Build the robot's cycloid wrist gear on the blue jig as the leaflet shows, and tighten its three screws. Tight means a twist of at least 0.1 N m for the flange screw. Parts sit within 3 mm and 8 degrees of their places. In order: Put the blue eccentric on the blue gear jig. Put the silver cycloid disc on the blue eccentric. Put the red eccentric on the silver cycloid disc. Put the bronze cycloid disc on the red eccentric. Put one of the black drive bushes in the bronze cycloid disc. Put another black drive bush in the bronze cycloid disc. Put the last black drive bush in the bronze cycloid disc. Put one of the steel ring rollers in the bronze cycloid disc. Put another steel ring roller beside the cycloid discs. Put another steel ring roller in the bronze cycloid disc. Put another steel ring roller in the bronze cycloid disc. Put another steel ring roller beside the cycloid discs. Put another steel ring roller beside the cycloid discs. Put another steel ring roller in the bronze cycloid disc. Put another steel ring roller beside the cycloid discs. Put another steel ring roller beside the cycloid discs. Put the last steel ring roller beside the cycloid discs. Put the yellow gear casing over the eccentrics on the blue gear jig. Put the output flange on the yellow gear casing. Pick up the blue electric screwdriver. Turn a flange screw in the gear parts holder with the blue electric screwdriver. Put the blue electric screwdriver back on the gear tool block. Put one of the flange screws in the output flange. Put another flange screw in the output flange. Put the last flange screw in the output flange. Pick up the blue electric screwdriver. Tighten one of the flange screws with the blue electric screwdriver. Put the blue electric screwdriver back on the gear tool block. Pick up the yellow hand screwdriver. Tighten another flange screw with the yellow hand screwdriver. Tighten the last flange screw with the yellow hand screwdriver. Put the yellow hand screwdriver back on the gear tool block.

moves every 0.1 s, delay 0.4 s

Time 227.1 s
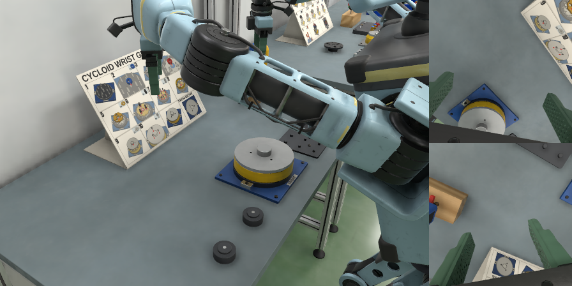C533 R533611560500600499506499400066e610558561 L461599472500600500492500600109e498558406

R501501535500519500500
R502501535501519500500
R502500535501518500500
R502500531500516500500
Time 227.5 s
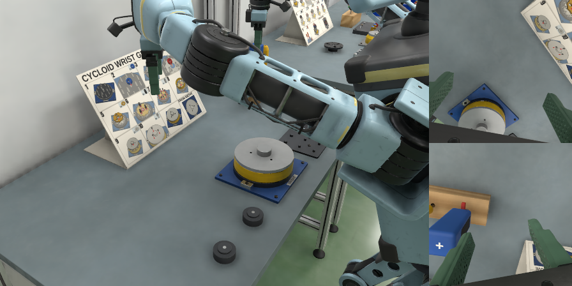C533 R533610576500600499478500403066e608560561 L461599472500600500492500600109e498558406

R501500525500513500500
R500499514501507500500
hold
hold
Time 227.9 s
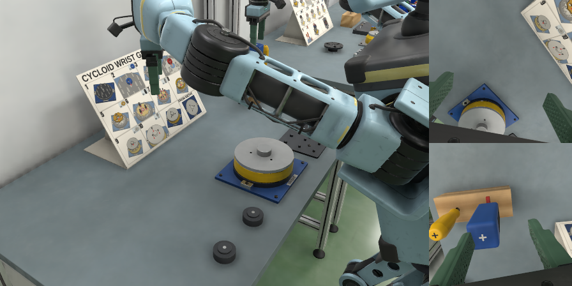C533 R534611591500600499452499412066e604563560 L461599472500600500492500600109e498558406

R500500500
R500501500
R499505500
R499509500
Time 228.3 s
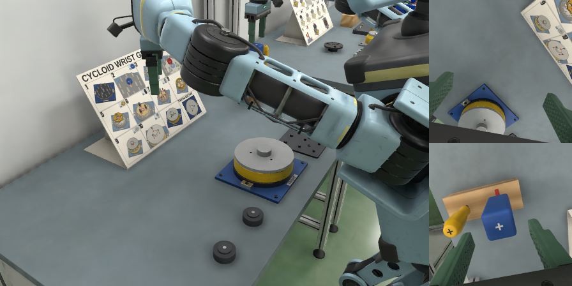C533 R534610594500600500447500415066e602563559 L461599472500600500492500600109e498558406

R499514500
R500518500500499500500
R500521500
R500522501
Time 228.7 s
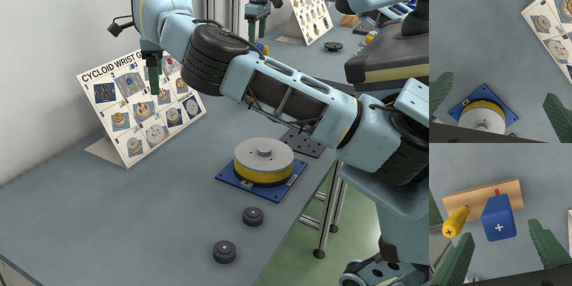C533 R534613595500600500447500415066e602564559 L461599472500600500492500600109e498558406

R499523501500499501500
R499524500
R500522500e501506502
R501519501
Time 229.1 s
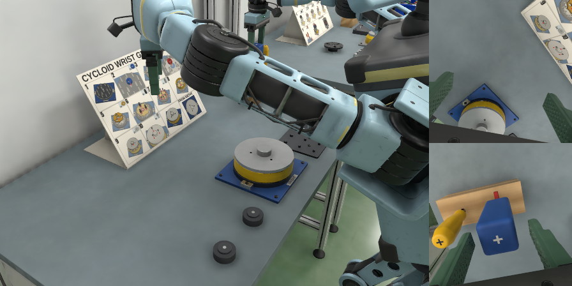C533 R534621595500600500448500415066e603568561 L461599472500600500492500600109e498558406

R501514501
R500511500501499500500
R500505500
R500502500500500500500
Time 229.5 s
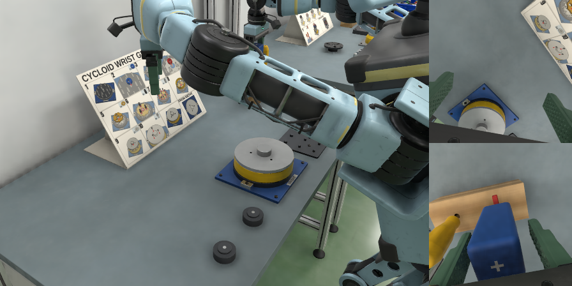C533 R534630595500600500448500414066e603571562 L461599472500600500492500600109e498558406

hold
hold
R500499500500500500460
R501499500500500500460
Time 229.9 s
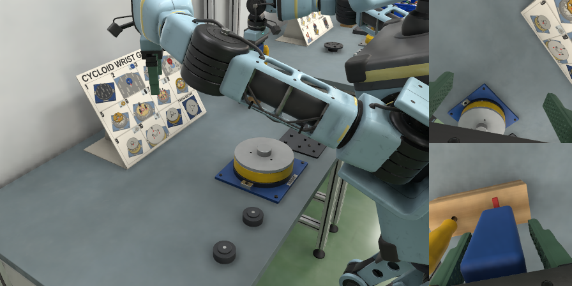C533 R534633595500600501449500414066e604572562 L461599472500600500492500600109e498558406

R501499500500500500460
R501500500500500500460
R500500500500500500490
R500500500500500500490
R500500500500500500490
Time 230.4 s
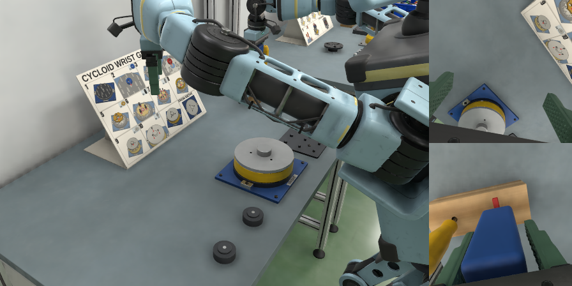C533 R534633595500600500449500414044e604572562 L461599472500600500492500600109e498558406

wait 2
R500496500
R500491500
R500485499
R500481499
R500476499
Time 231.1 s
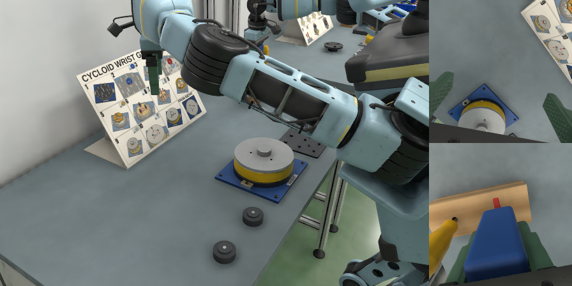C533 R534633595500600500449500414042e604572562 L461599472500600500492500600109e498558406

R500473499
R500472500
R500471500
R500473499
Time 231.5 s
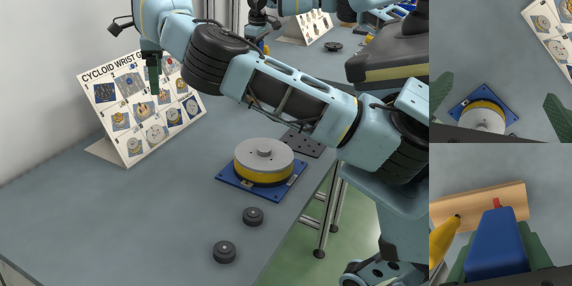C533 R534627595500600500449500414042e604569562 L461599472500600500492500600109e498558406

R500475499
R504480497
R508484494
R513491491
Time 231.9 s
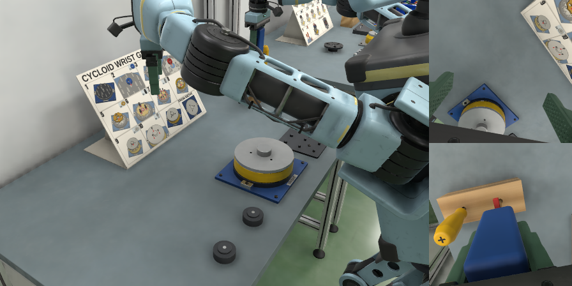C533 R534615595500600500449500414042e603564560 L461599472500600500492500600109e498558406

R515497488
R520501483
R526502478499501500500e537493510
R529503476
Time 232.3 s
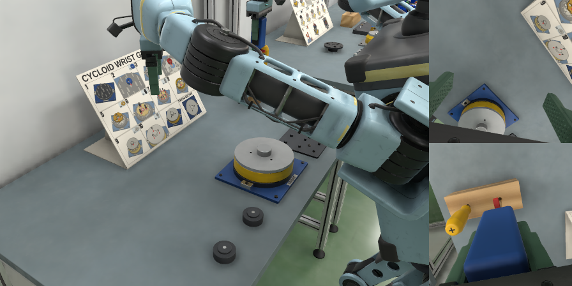C533 R536607593500600501449500414042e607561561 L461599472501600500492500600109e498558406

R529502476500501499500
R530503476
R530501475499501499500
R530503474
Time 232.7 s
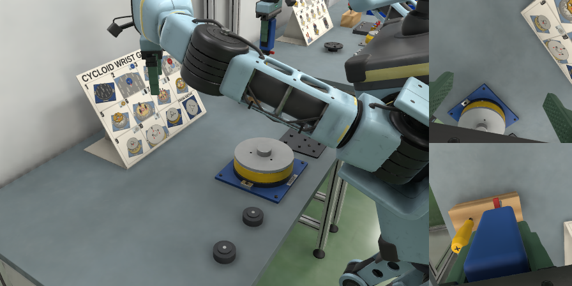C533 R546608585499600501448500414042e623558565 L461599472500600500492500600109e498557406

R530506475
R529509476
R528511477
R527513477e527509500
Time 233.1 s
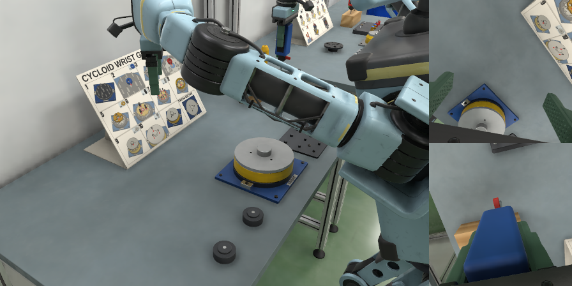C533 R559610575500600500447501415042e637560568 L461599472501600500492500600109e498558406

R527513478
R522510482
R516505488
R509503494
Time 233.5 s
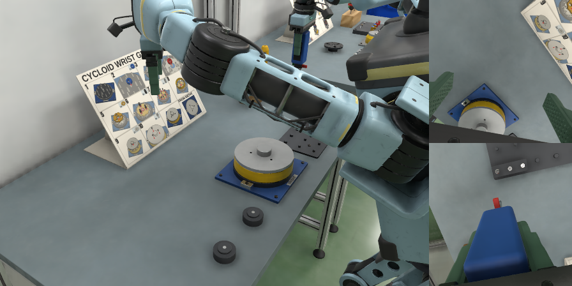C533 R571614564500600500447500415042e649564569 L461599472500600500492500600109e498558406

R503501498
hold
hold
hold
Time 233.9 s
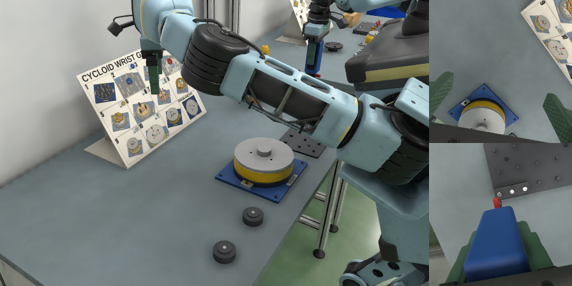C533 R580618558500600500447500415042e656568569 L461599472500600500492500600109e498558406

R500501500
R499503500
R500506500
R500507500
R501508500
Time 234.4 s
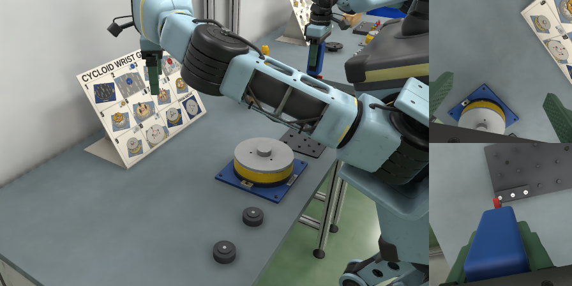C533 R580619558501600500447500415042e656568569 L461599472500600500492500600109e498558406

R501508499
R500506500
R500504500
hold
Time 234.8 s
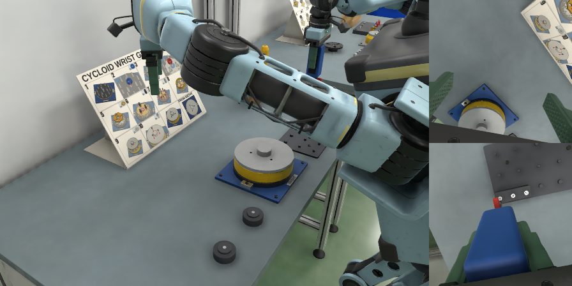C533 R580622558501600500447500415042e656569569 L461599472500600500492500600109e498558406

R500500500
hold
hold
hold
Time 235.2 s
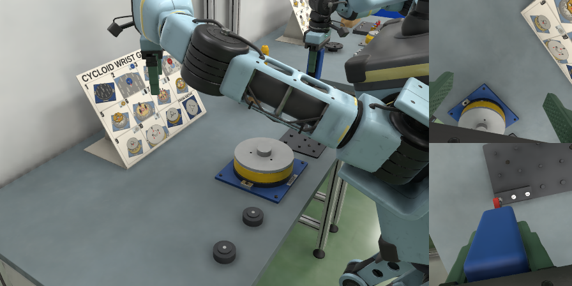C533 R580624558501600500447500415042e656570569 L461599472500600500492500600109e498558406

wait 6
R500498500
hold
hold
hold
hold
hold
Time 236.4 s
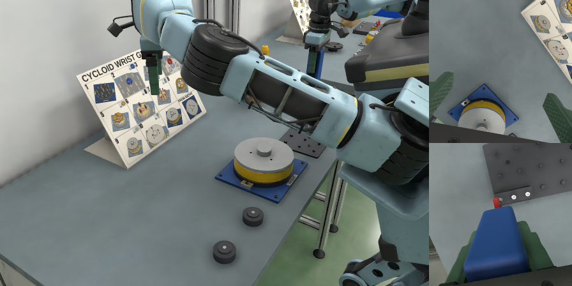C533 R580624558501600500447500415042e656570569 L461599472500600500492500600109e498558406

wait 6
R500500500
hold
R501501500
R500501500
R500501500
R500501500
hold
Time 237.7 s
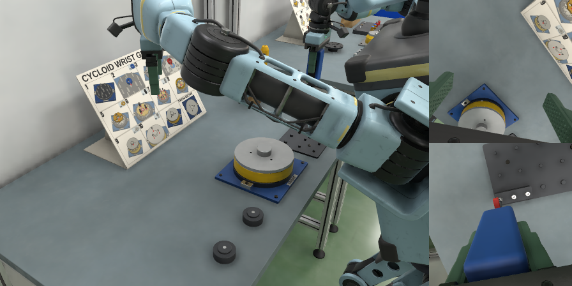C533 R580625558501600500447500415042e656570569 L461599472500600500492500600109e498558406

R500501500
hold
R500501500
hold
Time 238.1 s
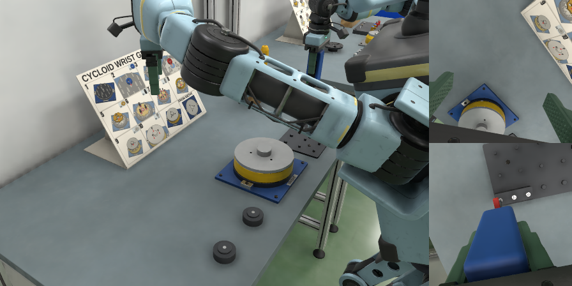C533 R580626558501600500447500415042e656570569 L461599472500600500492500600109e498558406

R500501500
hold
R500501499
R500501499
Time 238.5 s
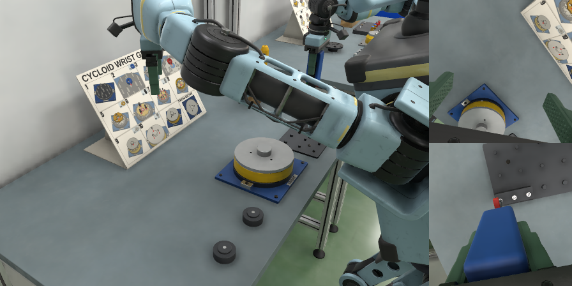C533 R580626558501600500447500415042e656570569 L461599472500600500492500600109e498558406

R500501500
hold
hold
hold
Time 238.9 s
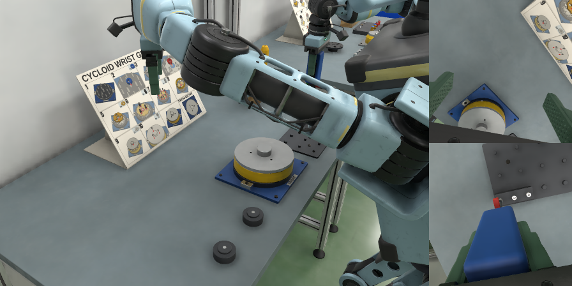C533 R580627558501600500447500415042e656571569 L461599472500600500492500600109e498558406

R500499500
hold
hold
hold
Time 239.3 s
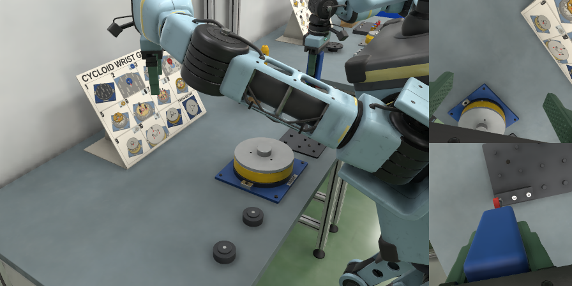C533 R580627558501600500447500415042e656571569 L461599472500600500492500600109e498558406

hold
hold
R500500500
hold
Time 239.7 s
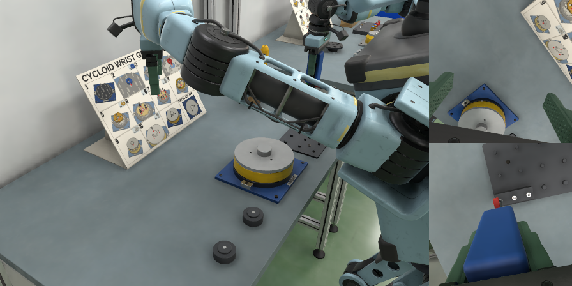C533 R580627558501600500447500415042e656571569 L461599472500600500492500600109e498558406

R500501500
hold
R500500500
hold
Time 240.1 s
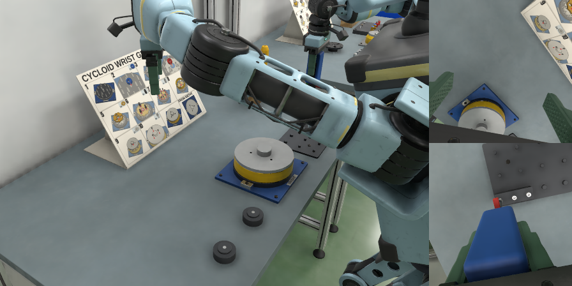C533 R580627558501600500447500415042e656571569 L461599472500600500492500600109e498558406

hold
hold
hold
hold
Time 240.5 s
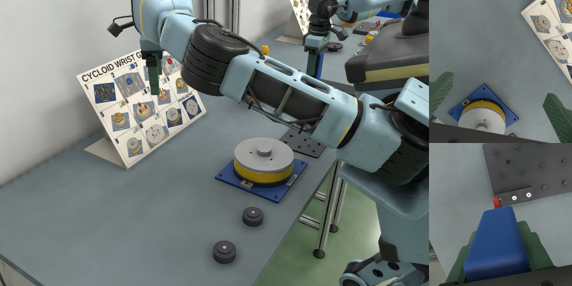C533 R580627558501600500447500415042e656571569 L461599472500600500492500600109e498558406

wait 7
R500498500
hold
R499497500
R500496500
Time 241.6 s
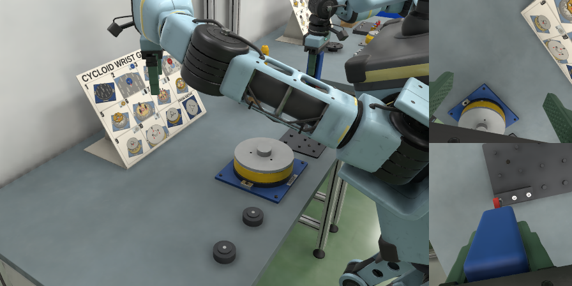C533 R580627558501600500447500415042e656571569 L461599472500600500492500600109e498558406

R500496500
hold
hold
hold
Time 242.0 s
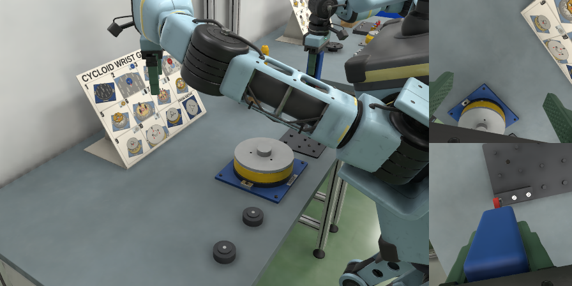C533 R580626558501600500447500415042e656570569 L461599472500600500492500600109e498558406

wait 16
R501499499
hold
hold
R500499499
hold
hold
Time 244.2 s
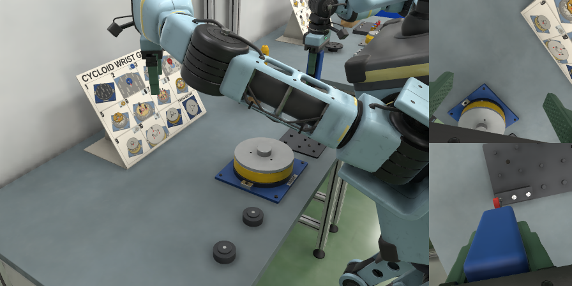C533 R580626558501600500447500415042e656570569 L461599472500600500492500600109e498558406

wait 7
R501499500500500501500
hold
hold
hold
hold
hold
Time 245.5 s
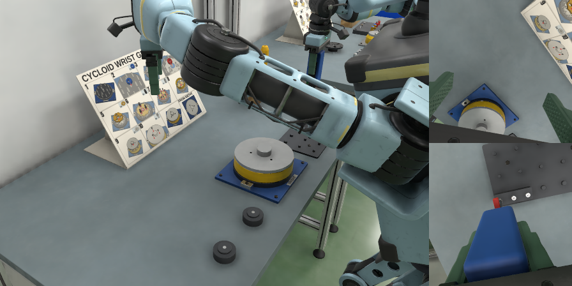C533 R580626558500600500447500415042e657571569 L461599472500600500492500600109e498558406

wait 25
R500499501
hold
hold
hold
hold
hold
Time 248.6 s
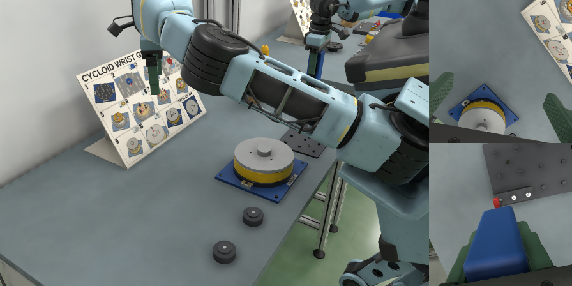C533 R580626558500600500447500415042e657571569 L461599472500600500492500600109e498558406

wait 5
R500500500
R500501500
R500501500
hold
R500501499
hold
R500501500
R500499500
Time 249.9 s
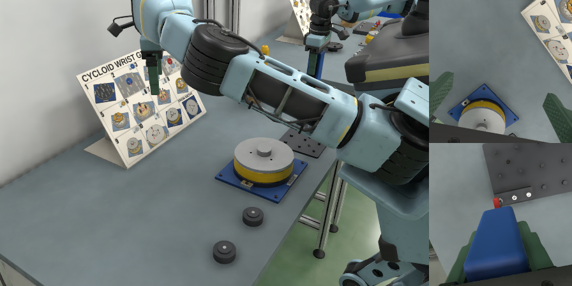C533 R580626558500600500447500415042e657571569 L461599472500600500492500600109e498558406

hold
hold
hold
hold
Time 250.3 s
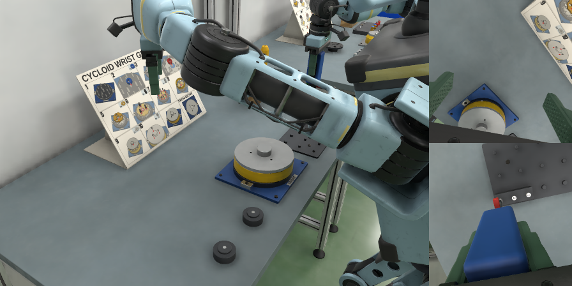C533 R580627558500600500447500415042e657571569 L461599472500600500492500600109e498558406

hold
R500501500
hold
R500502500
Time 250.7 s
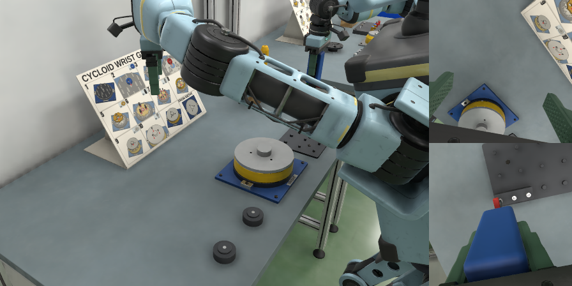C533 R580627558500600500447500415042e657571569 L461599472500600500492500600109e498558406

hold
hold
hold
hold
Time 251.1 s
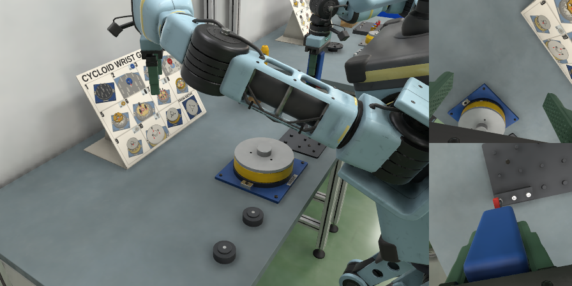C533 R580627558500600500447500415042e657571569 L461599472500600500492500600109e498558406

R501501500
hold
R500501500
hold
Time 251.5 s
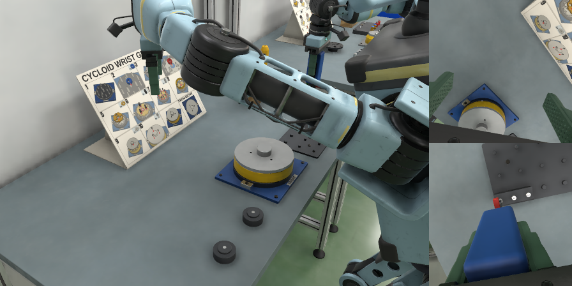C533 R580627558500600500447500415042e657571569 L461599472500600500492500600109e498558406

hold
hold
hold
hold
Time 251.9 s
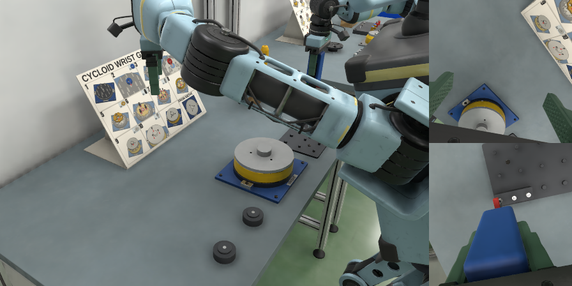C533 R580627558500600500447500415042e657571569 L461599472500600500492500600109e498558406

hold
hold
hold
hold
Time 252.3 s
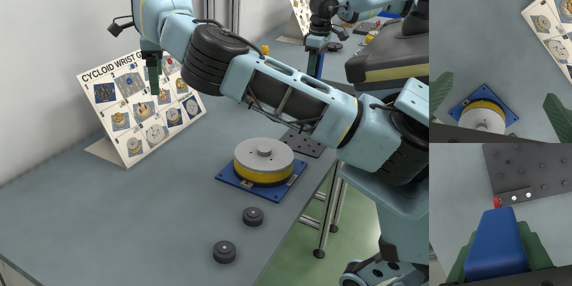C533 R580627558500600500447500415042e657571569 L461599472500600500492500600109e498558406

hold
hold
hold
hold
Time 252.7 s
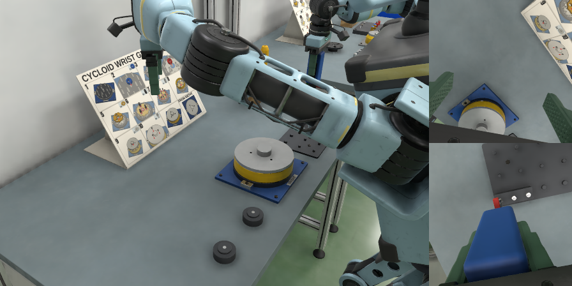C533 R580627558500600500447500415042e657571569 L461599472500600500492500600109e498558406

R500502500
hold
R500501500
hold
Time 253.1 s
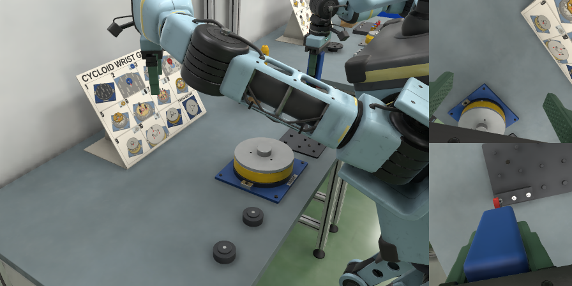C533 R580627558500600500447500415042e657571569 L461599472500600500492500600109e498558406

hold
hold
hold
hold
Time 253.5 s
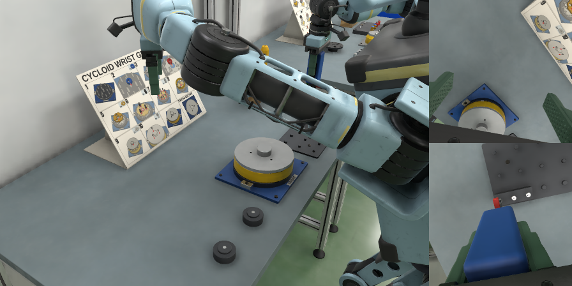C533 R580627558500600500447500415042e657571569 L461599472500600500492500600109e498558406

hold
hold
hold
hold
